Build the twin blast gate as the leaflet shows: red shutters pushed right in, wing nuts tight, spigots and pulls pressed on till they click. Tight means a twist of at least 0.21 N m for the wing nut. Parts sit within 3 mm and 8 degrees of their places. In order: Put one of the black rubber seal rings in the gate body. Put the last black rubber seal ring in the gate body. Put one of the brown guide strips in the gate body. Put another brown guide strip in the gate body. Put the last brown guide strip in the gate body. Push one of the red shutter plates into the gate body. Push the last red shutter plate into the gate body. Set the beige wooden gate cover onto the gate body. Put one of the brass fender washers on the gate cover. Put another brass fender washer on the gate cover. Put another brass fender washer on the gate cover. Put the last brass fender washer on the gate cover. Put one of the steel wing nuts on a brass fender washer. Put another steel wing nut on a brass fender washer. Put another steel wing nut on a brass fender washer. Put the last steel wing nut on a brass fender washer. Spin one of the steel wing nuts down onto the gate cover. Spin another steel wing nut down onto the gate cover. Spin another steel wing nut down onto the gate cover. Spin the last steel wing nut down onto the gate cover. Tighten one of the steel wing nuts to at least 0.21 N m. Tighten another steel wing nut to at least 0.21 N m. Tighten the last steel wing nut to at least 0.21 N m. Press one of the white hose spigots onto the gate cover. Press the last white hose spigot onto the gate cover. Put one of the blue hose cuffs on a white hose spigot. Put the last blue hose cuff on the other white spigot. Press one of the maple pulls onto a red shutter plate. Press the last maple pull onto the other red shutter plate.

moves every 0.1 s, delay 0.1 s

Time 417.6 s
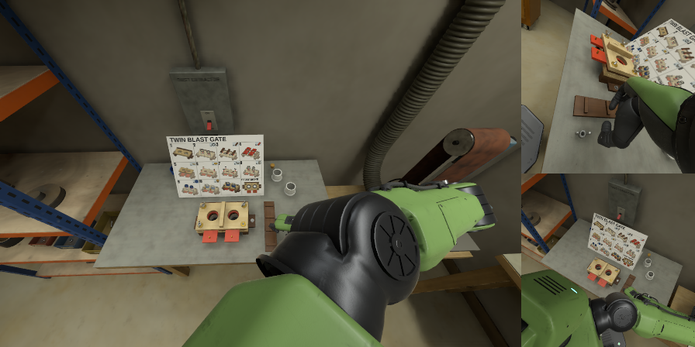C551 R521679313499600499410499544014t517526606i517567608m506544574r490540566e598584292 E451552

R508509487
R506506491
R503503495
R501501499500500500500
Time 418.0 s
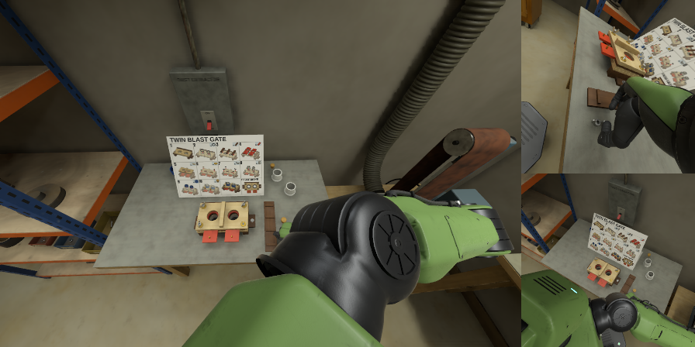C551 R525684307499600500410499544014t517526606i517567608m506544574r490540566e600586282 E451552

R500500500
hold
hold
R500500499
R500500498
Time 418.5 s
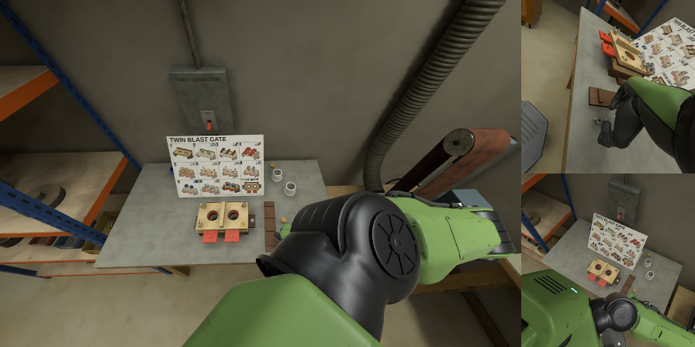C551 R525684307499600500410499544014t517526606i517567608m506544574r490540566e600586282 E451552

hold
hold
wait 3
R499502500
R499508500e500509499
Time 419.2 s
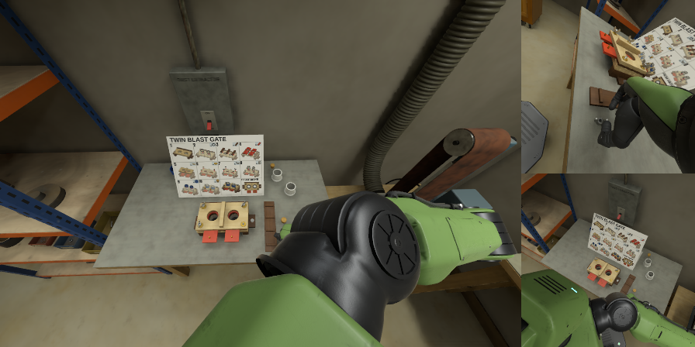C551 R525684306499600500410499544014t517526606i517567608m506544574r490540566e600586281 E451552

R500516500e500516499
R500519500e500519499
R499516500e500516500
hold
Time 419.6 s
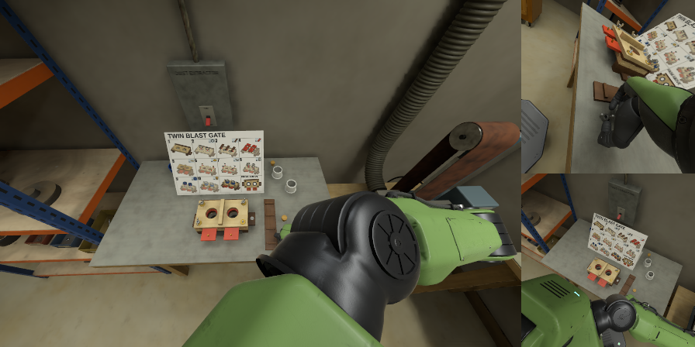C551 R525684306499600500410499544014t517526606i517567608m506544574r490540566e600586281 E451552

hold
hold
hold
hold
Rt500505500i500495500
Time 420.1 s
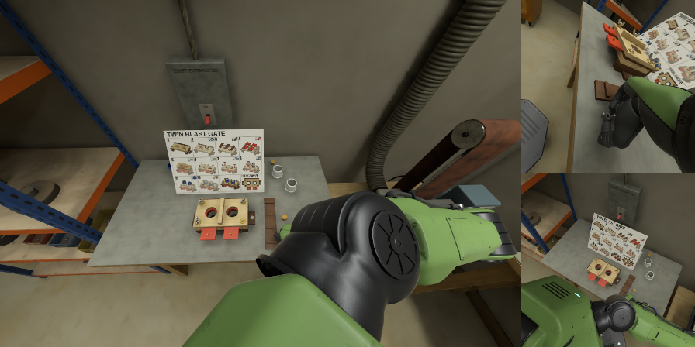C551 R525684306499600500410499544014t517526606i517567608m506544574r490540566e600587281 E451552

hold
Ri500495500
Ri501495500
Rt500501500i500495500
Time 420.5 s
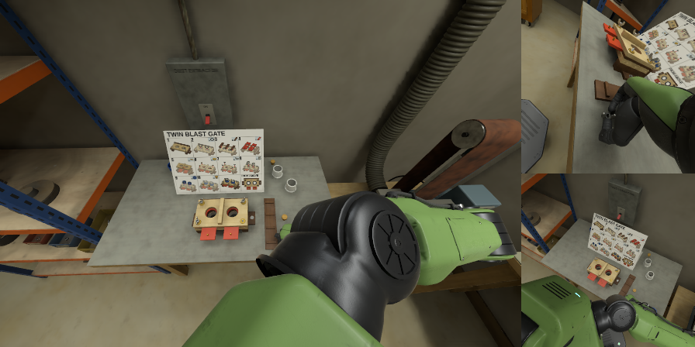C551 R525684306499600500410499544007t517531606i518563608m506544574r490540566e600587281 E451552

Rt500502500i500495500
Rt500503500i500495500
Rt500503500i501494500
Rt500504500i501494500
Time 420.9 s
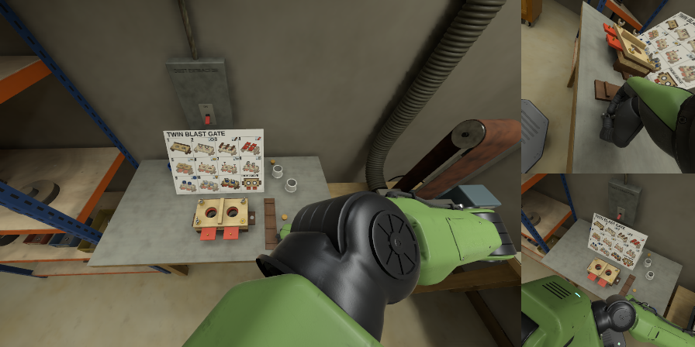C551 R525684306499600500410499544002t517533607i518557609m506544574r490540566e600587281 E451552

Rt501501499i501498498
R501501500t501504497i501496496m500500498r500500498
Rm500500497r500500497
Ri500496498m500500497
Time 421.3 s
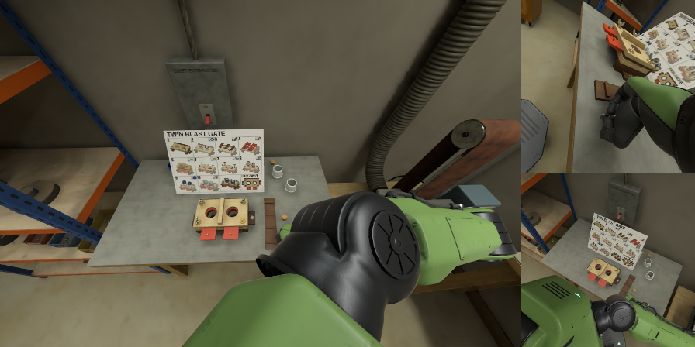C551 R525684306499600500410499544002t518533606i519557608m506544573r490540565e600586281 E451552

Rm500500497r500500497
Rm500500497r500500497
hold
Rm500500497r500500497
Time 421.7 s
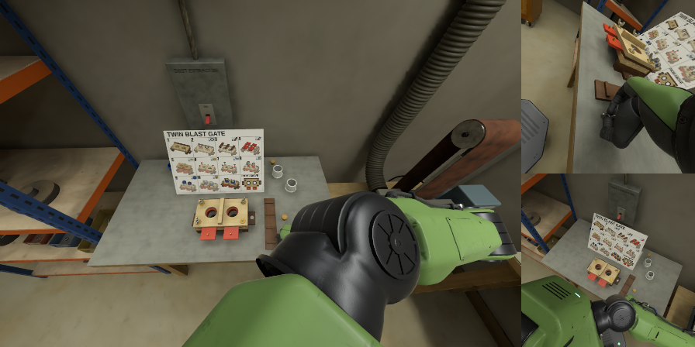C551 R525684306499600500410499544002t518534606i518557608m506544569r490540561e600586281 E451552

hold
Rm500500497r500501497
hold
Rm500500497
Rr500501499
hold
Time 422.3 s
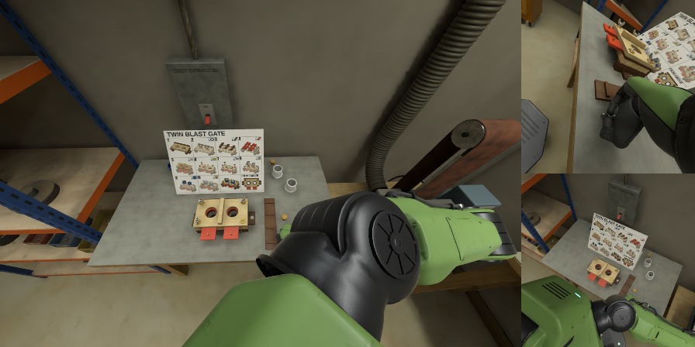C551 R525684306499600500410499544002t518534606i518557608m506544564r490541557e600586281 E451552

Rm500501499r500501499
hold
R500498500
R500491500e500491499
R500483500e500483497
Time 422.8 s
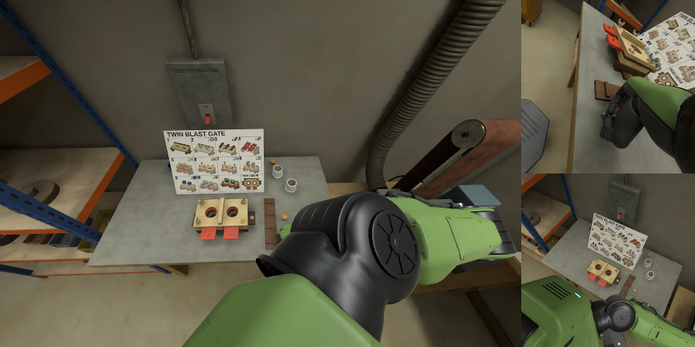C551 R525683306499600500410499544002t518534606i518557608m506545563r490542556e600586281 E451552

R500479500e500479498
R500482499e500482499
R500490500e500490499
hold
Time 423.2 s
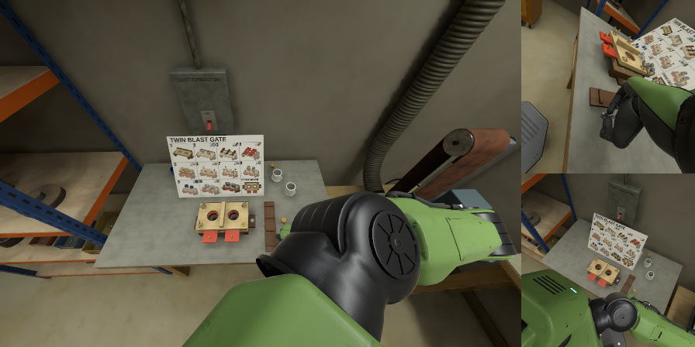C551 R525684306499600500410499544002t518534606i518557608m506545563r490542556e600587281 E451552

hold
hold
hold
R498496503500498500500
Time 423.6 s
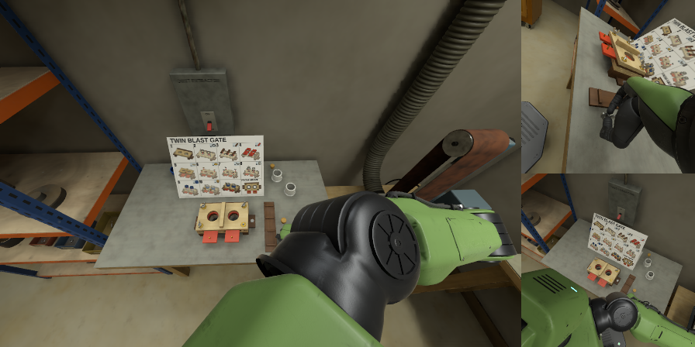C551 R525684306499600500410499544002t518534606i518557608m506545563r490542556e600587281 E451552

R496493506500496500500
R494489510500493500500
R492486512500490501500
R490484513500488501500
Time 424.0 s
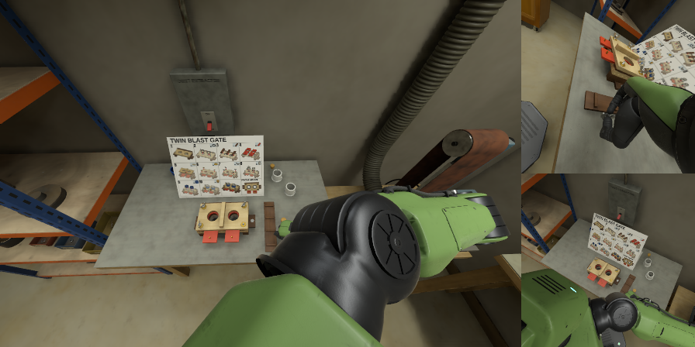C551 R523680309499600500407498537002t518534606i518557608m506545563r490542556e599584288 E451552

R488484513501487500500
R486483513501487500500
R484483513500486500500
R482483511500486500500
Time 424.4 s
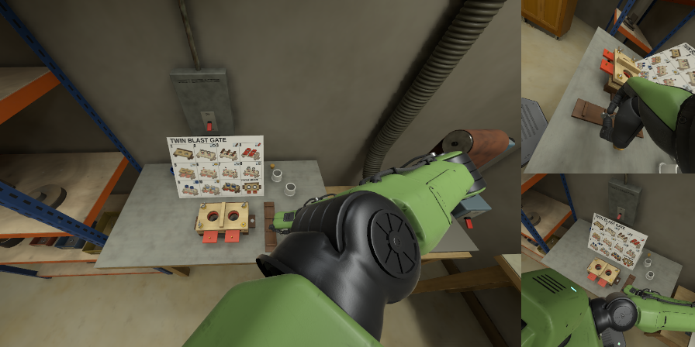C551 R518674315498600501402498519002t518534606i518557608m506545563r490542556e595575306 E451552

R481483509500486500500
R481483508500487500500
R481484507500487500500
R480484507500488500500
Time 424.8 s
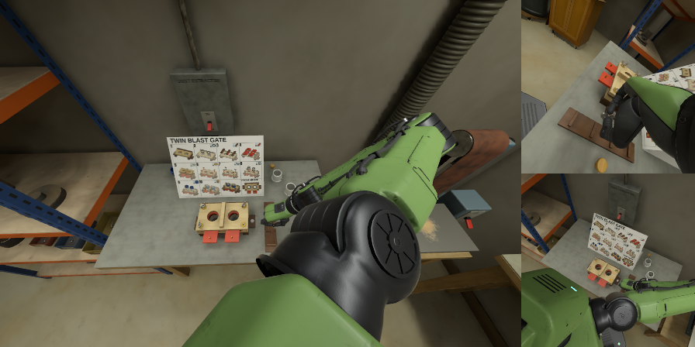C551 R510666319498600500400498498002t518534606i518557608m506545563r490542556e584565324 E451552

R479484507500488500500
R479483506500488500500
R479482504500488500500
R479482502500489500500
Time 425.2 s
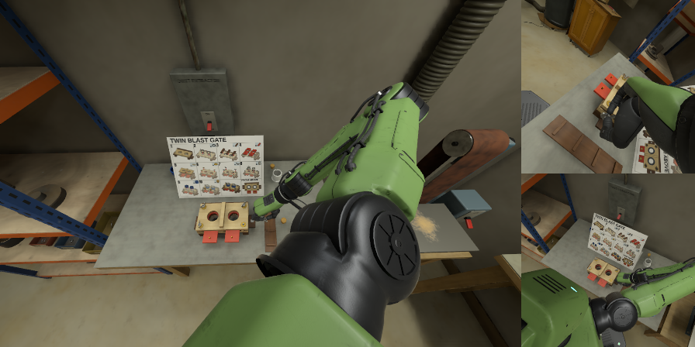C551 R501659321499600500402499480002t518534606i518557608m506545563r490542556e571556337 E451552

R480482501500489501500
R481482502500490501500
R482482503500490500500
R482481502500490500500
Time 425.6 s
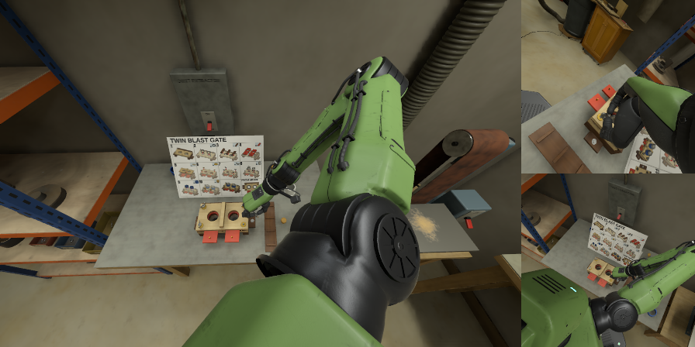C551 R492651322498600499406498465002t518534606i518557608m506545563r490542556e559546344 E451552

R482480501500490500500
R483480500500491500500
R484480499500491500500
R486480499500492500500
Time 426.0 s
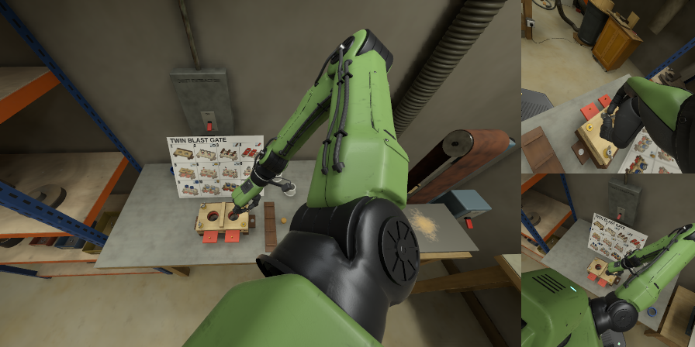C551 R485643323499600499412499452002t518534606i518557608m506545563r490542556e547537347 E451552

R488482499500493499500
R491486500500495499500
R493490500500496500500
R496494500500498500500
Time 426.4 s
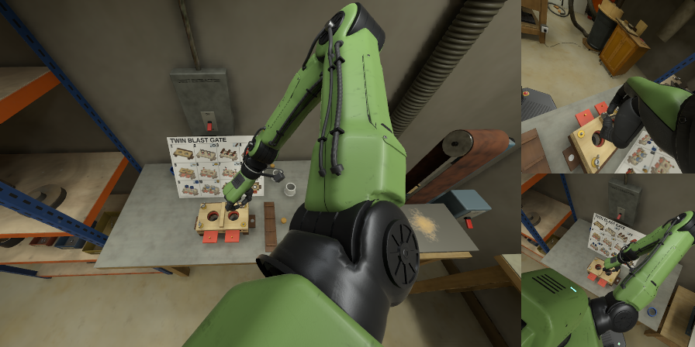C551 R481637322500600500417500444002t518534606i518557608m506545563r490542556e539528347 E451552

hold
hold
hold
R500502500
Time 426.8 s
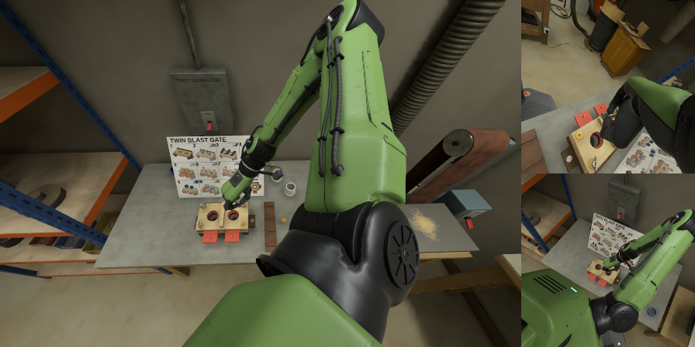C551 R480635322500600499418500443002t518534606i518557608m506545563r490542556e537526346 E451552

R500506500e500506500
R500513500e499512500
R500519500e499519500
R500525500e500523500
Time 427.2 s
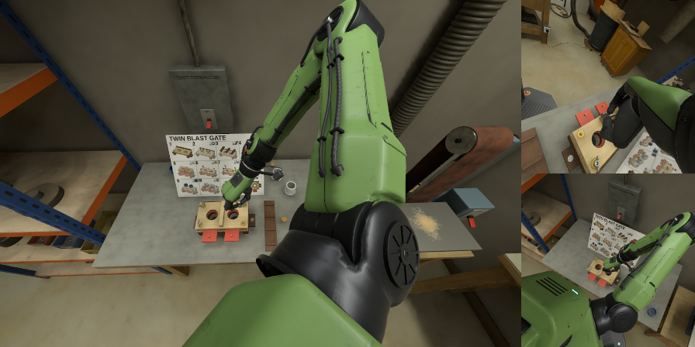C551 R480635322500600500418500443002t518534606i518557608m506545563r490542556e537525346 E451552

R499529500e501526501
R499528499e501525501
R498524499t499503498i501495497r500501500e500522500
R497524499e499522500
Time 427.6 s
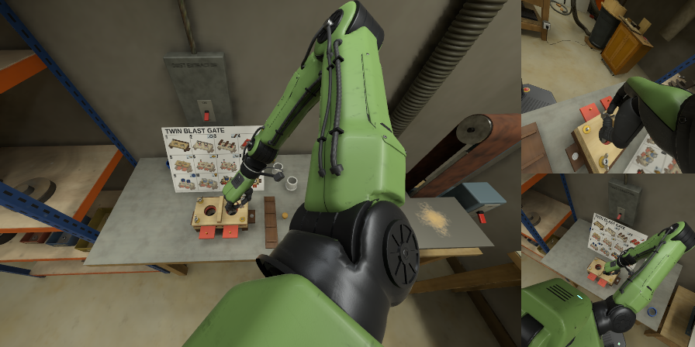C551 R480636322500600500418500443002t518534606i518557608m506545563r490542556e538526346 E451552

R497524500e499522500
R497525499e500522500
R497525500e500522500
R497524499e499522500
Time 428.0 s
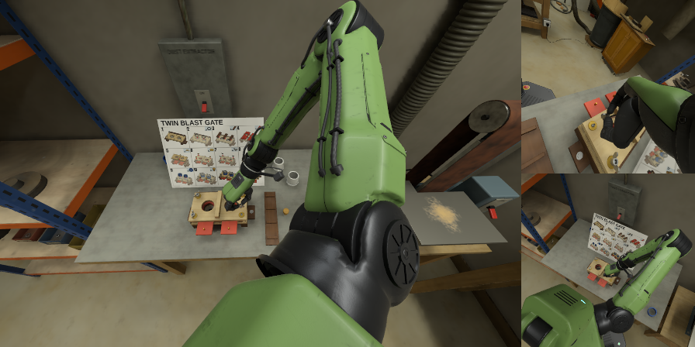C551 R480636322500600500418500443002t517534606i518557608m506545563r490543556e538526346 E451552

R497523499e499522500
R497520499e499520500
R498515500e498515499
hold
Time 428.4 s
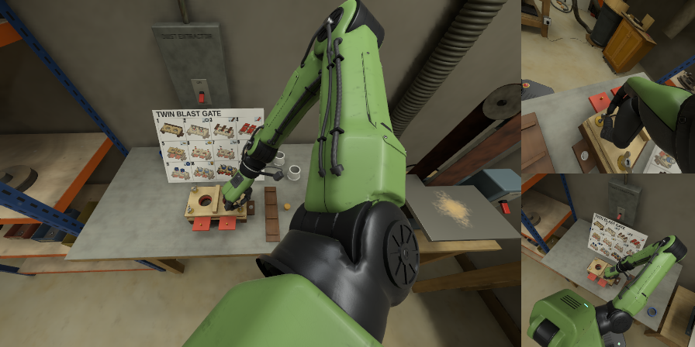C551 R480635322500600500418500443002t517534606i518557608m506545563r490543556e537526346 E451552

hold
hold
hold
R500501500
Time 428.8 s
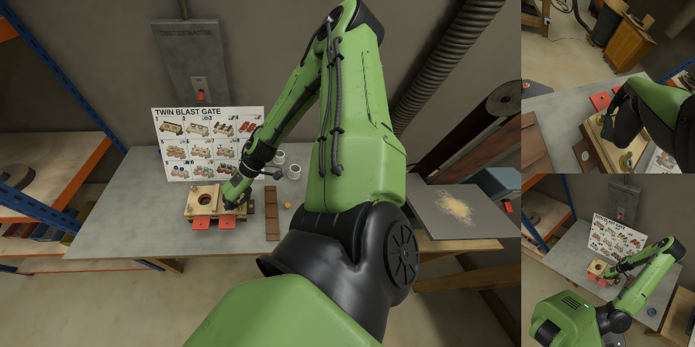C551 R480635322500600500418500443002t517534606i518557608m506545563r490543556e537526346 E451552

hold
R500500499
R500500498
hold
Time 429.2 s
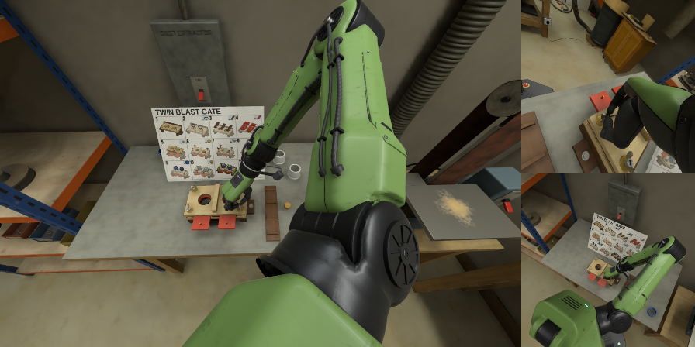C551 R480635322500600500418500443002t517534606i518557608m506545563r490543556e537527346 E451552

R499500499
hold
hold
hold
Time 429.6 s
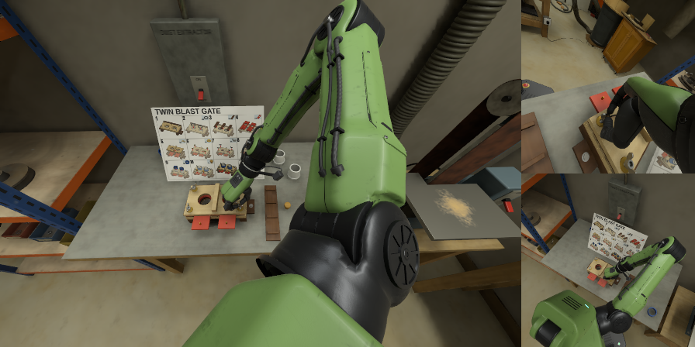C551 R480635322500600499418500443002t517534606i518557608m506545563r490543556e537526346 E451552

hold
R500502500
R500504500
hold
hold
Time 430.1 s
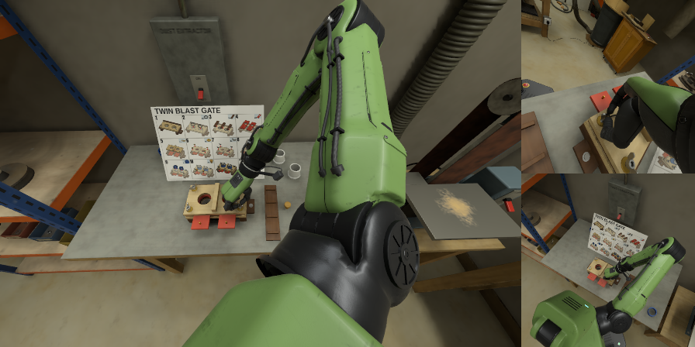C551 R480635322500600500418500443002t517534606i518557608m506545563r490543556e537526346 E451552

hold
R500501499
R500504500
R500506500
R500505500
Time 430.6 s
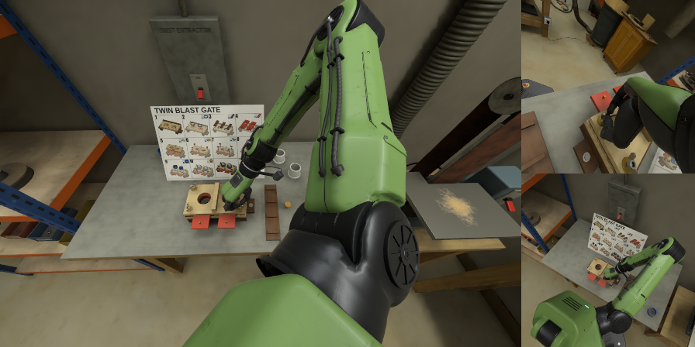C551 R480635322500600500418500443002t517534606i518557608m506545563r490543556e537526346 E451552

hold
hold
R500501500499504499500
R500501500497508499500
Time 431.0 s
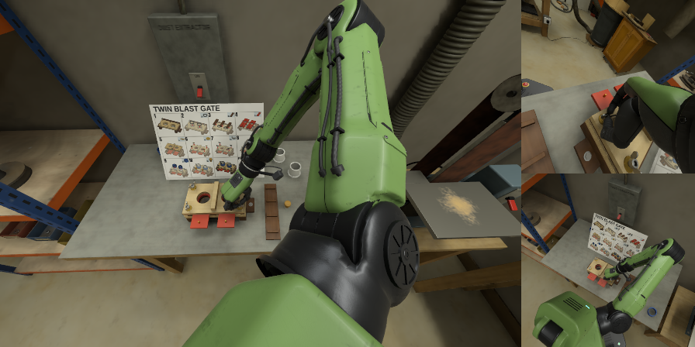C551 R479635322500600500418500443002t517534607i519557608m506545563r490543556e537526346 E451552

R500501500496509499500
R500501500496509498500
R500502500496510498500
R500502500496510498500
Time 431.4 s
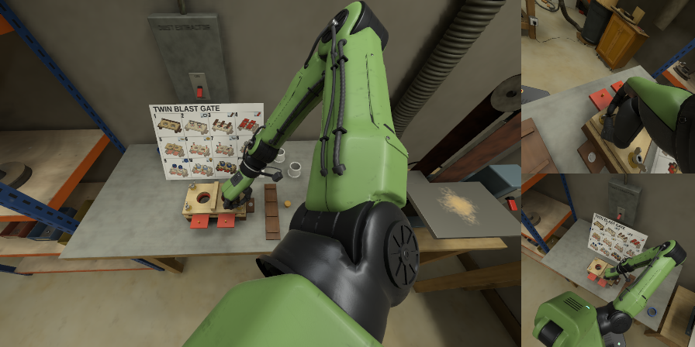C551 R479635322501600494412499453002t516534606i519557608m506545563r490543556e539528346 E451552

R500502500495510498500
R500502500495510498500
R500502500495509498500t503503498
R500502500495509498500
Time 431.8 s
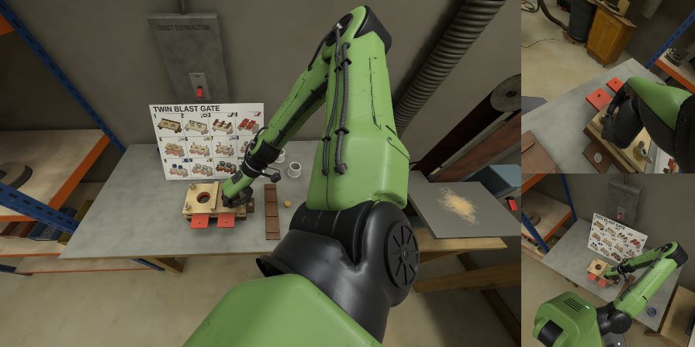C551 R479635322503599487406498466002t516534606i519557607m506545563r490543556e542529346 E451552

R500502500495510498500
R500502499495510498500
R500503499495510498500
R500503499495509498500
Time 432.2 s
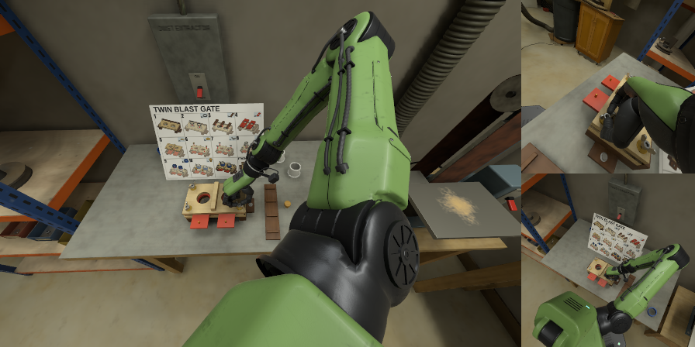C551 R480636322503598480402499480002t517534606i519556607m506545563r490543556e544531346 E451552

R500503499497506499500
hold
hold
Rt501502499i501497499
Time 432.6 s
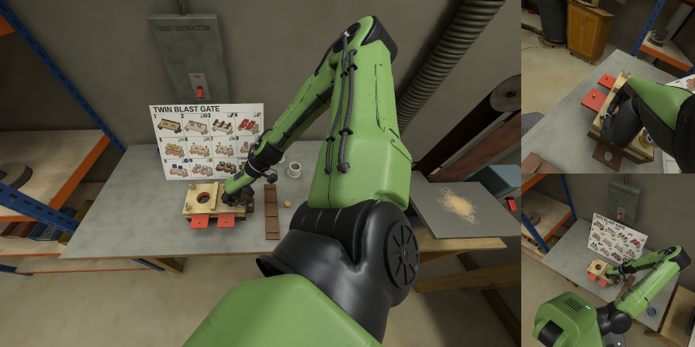C551 R479636323502597475401499488002t517534606i519557607m506545563r490543556e545532346 E451552

Rt500501500i500499500
Rt500499500i500501500
Rt500498500i500502500
Rt500496501i499504500
Rt500495502i499505500
Rt500492502i499508500m500499505r500498504
